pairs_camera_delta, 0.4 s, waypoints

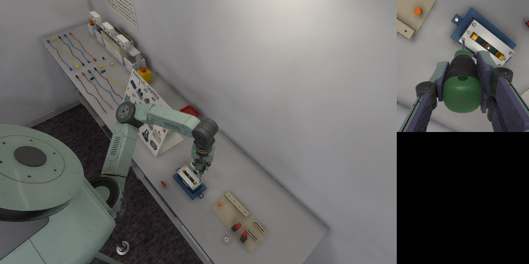R 15 142 955, -3 59 81, -97 -20 11, 31. Base. Camera 1094, 3 -59 -81

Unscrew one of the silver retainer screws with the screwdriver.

position x=+0 y=+2 z=+3 rotation rx=-1.3 ry=+23.4 rz=+31.8 grip=-30 | base forward=+0 left=+0 turn_left=+0.0
